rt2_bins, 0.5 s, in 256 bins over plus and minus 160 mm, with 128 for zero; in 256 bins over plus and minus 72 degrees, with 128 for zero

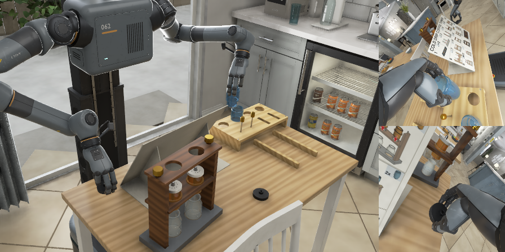R 347 -235 116, 0 0 -100, 99 -14 0, 51, tips 17 11 123, 26 79 125, 6 79 125, -13 42 57. L 282 438 249, 0 0 -100, -57 82 0, 50, tips 17 -12 124, 26 -78 125, 6 -79 124, -14 -43 56. Base. Camera 1259 -703 937, -64 58 -51, 66 75 3

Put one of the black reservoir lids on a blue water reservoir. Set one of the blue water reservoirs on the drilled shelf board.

0 163 111 155 128 128 137 158 128 128 128 128 128 128 128 128 128 128 128 128 190 102 175 128 128 123 162 128 128 128 128 128 128 128 128 128 128 128 128 128 128 128
